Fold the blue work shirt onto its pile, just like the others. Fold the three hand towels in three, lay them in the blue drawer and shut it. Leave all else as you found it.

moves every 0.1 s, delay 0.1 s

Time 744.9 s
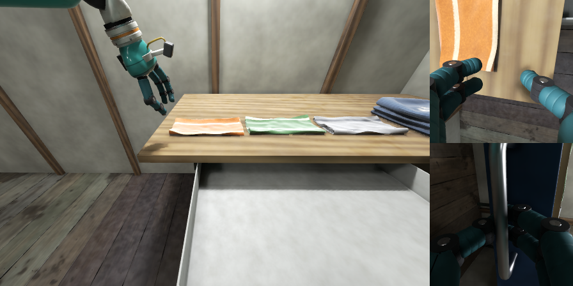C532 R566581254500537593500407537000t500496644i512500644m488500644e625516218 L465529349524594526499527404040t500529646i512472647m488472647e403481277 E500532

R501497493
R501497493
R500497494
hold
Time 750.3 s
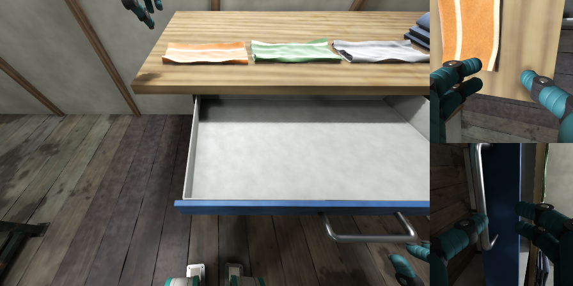C554 R568560245490528596499404528027t500477645i512522646m488522646e630502215 L465520353524593527499528404040t500529646i512472647m488472647e403473281 E500554

R511463517509486503500t500504499i500497499m500496499e517453511
R509472527507487502500t500501501i500498501m500498501
R506482535503489502500t500504499i500498500m500498500
R500489542499493502500t500508497i500494498m500494498
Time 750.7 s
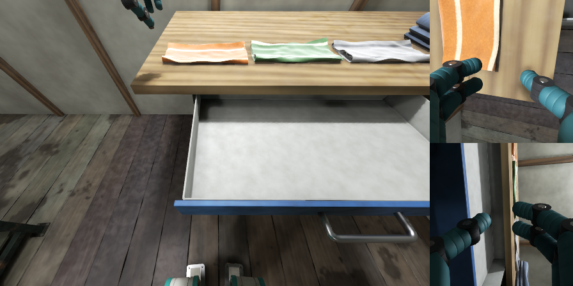C554 R572545251470515594500401516020t500481645i512519646m488518646e637483219 L465520353524593527499528404040t500529646i512472647m488472647e403473281 E500554

R494494546496496501500t500499500i500499500m500500501
R489496548495497501500m500501501e498483519
R487496548494497500500i500503501m500504501e497486521
R485496546492498500500i500502501m500502500e496486519
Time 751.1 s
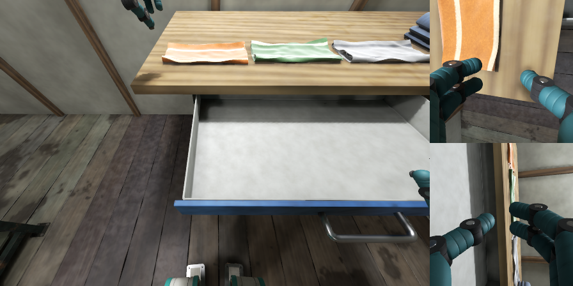C554 R570542271462518591500402520017t500483644i512516646m488517647e638472226 L465520353524593527499528404040t500529646i512472647m488472647e403473281 E500554

R483496543489500499500t500497501i500503501m500503500
R480491541486502499500
R477494536483503499500t500497500i500503500m500503500
R474492536483503498500t500498500e488486531
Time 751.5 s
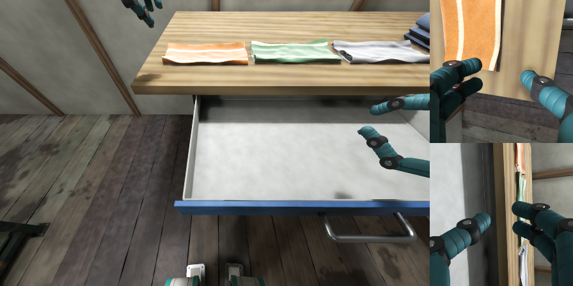C554 R563540291462533587500406535023t500479646i512519647m488520647e636466235 L465520353524593527499528404040t500529646i512472647m488472647e403473281 E500554

R473491536483503498500t500497500i500503500m500503500e483483538
R473491535483503498500e479480541
R472491535482503498500t500497500i500503500m500503500e474477542
R473490536483503497500e469472541
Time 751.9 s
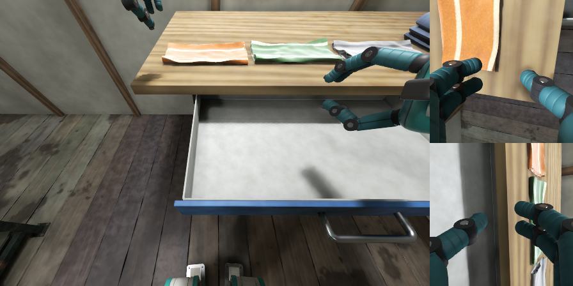C554 R551536306466554577500418557028t500476646i512522647m488523647e629459250 L465520353524593527499528404040t500529646i512472647m488472647e403473281 E500554

R475489537483503497500i500502500e464468540
R477490538483504496500t500499500e460465537
R477490538484504496500t500499500i500502500m500501500e455464534
R478487538486503496500e451462528
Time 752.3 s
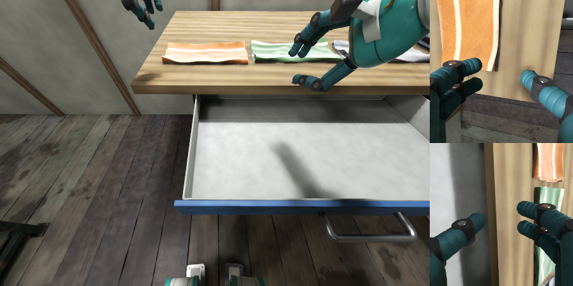C554 R540532322472573562499435576033t500474646i512524647m488525647e614446268 L465520353524593526499527404040t500529646i512472647m488472647e403473281 E500554

R480490534486502496500i500501500e446462524
R483489533488503496500t500499500i500501500m500501500e449470519
R484488533489503496500e462489515
R483489532489503496500t500499500i500501500m500501500e474508514
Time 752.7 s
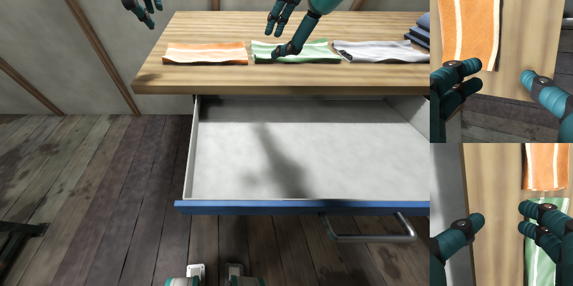C554 R531527338479585548499451587034t500474646i512526647m488525647e592430278 L465520353524593527499528404040t500529646i512472647m488472647e403473281 E500554

R483489534488502496500t500499500m500501500e474518516
R482489536487502496500
R483489531488502497500
R487491524491502498500
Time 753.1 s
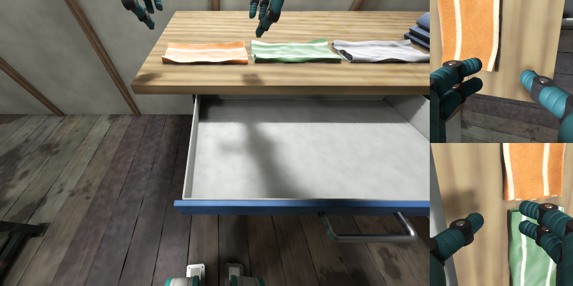C554 R523523353486594532500468595036t500473646i512526647m488526647e578437286 L465520353524593527499528404040t500529646i512472647m488472647e402473281 E500554

R494495514496501499500
R498498505
hold
R501500501500500500500
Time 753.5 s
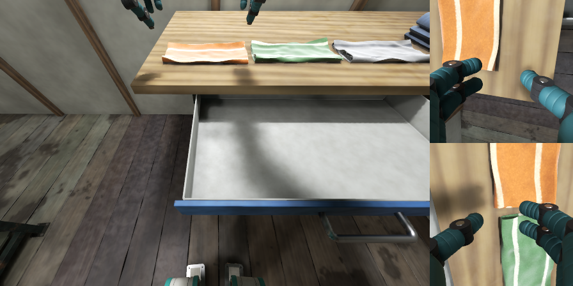C554 R520520360488596524501476597037t500472646i512526647m488526647e570442289 L465520353524593527499528404040t500529646i512472647m488472647e403473281 E500554

hold
hold
hold
R500500500
